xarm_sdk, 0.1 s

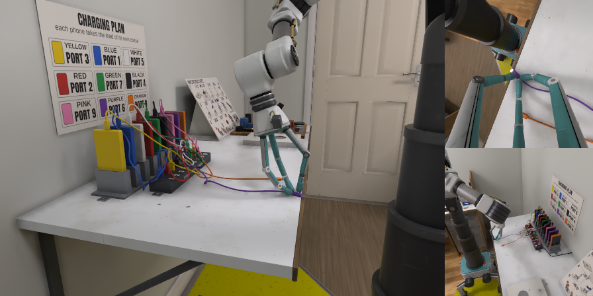R 257 -106 14, -34 5 -94, 93 -14 -35, 9, tips 0 -16 200, 8 4 199, -7 4 199. Base. Camera 214 562 286, 30 -92 -25, -95 -30 -2
arm.set_servo_cartesian([257.3, -106.4, 14.1, -159.8, 0.3, 81.3])
arm.set_gripper_position(46)
arm.move_thumb(0.0, -15.5, 199.8)
arm.move_index(8.1, 4.4, 199.2)
arm.move_middle(-7.5, 4.3, 199.4)
base.move(0.0, 0.0, 0.0)

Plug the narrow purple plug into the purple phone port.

arm.set_servo_cartesian([249.1, -112.3, 14.0, -159.8, 0.4, 84.0])
arm.move_index(7.9, 4.4, 199.2)
base.move(-0.1, 0.0, 0.0)
